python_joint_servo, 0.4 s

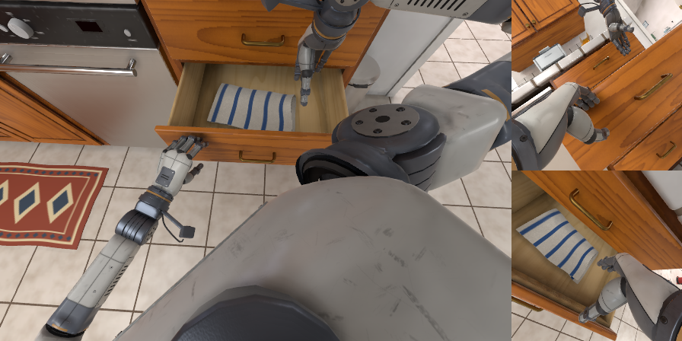R joints 57 112 -49 137 86 -83 76, 268 -350 757, -22 21 -95, 67 -68 -30, 96, tips 15 -12 123, 21 106 124, 4 106 125, -13 107 122, -28 105 102. L joints 24 42 -68 113 24 3 13, 351 -78 634, 32 -69 -65, -27 59 -76, 55, tips 15 -12 124, 21 -82 126, 4 -81 125, -12 -81 122, -27 -84 109. Torso joints 320. Camera 82 -38 1086, 28 -25 -93, -67 -75 0
right.servo_j([0.990, 1.957, -0.854, 2.400, 1.503, -1.451, 1.323])
right.gripper.move(0.096)
right.move_thumb(0.015, -0.012, 0.123)
right.move_index(0.021, 0.106, 0.124)
right.move_middle(0.004, 0.106, 0.125)
right.move_ring(-0.013, 0.107, 0.122)
right.move_little(-0.028, 0.105, 0.102)
left.servo_j([0.416, 0.728, -1.190, 1.969, 0.413, 0.057, 0.229])
left.gripper.move(0.055)
left.move_thumb(0.015, -0.012, 0.124)
left.move_index(0.021, -0.082, 0.126)
left.move_middle(0.004, -0.081, 0.125)
left.move_ring(-0.012, -0.081, 0.122)
left.move_little(-0.027, -0.084, 0.109)
torso.move(0.320)

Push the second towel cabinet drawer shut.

right.servo_j([0.991, 1.958, -0.855, 2.399, 1.504, -1.449, 1.321])
right.move_ring(-0.013, 0.106, 0.122)
right.move_little(-0.028, 0.104, 0.102)
left.servo_j([0.521, 0.402, -1.156, 1.686, 0.405, -0.049, 0.223])
left.move_thumb(0.015, -0.013, 0.125)
left.move_index(0.021, -0.082, 0.125)
left.move_ring(-0.013, -0.083, 0.122)
left.move_little(-0.028, -0.084, 0.109)
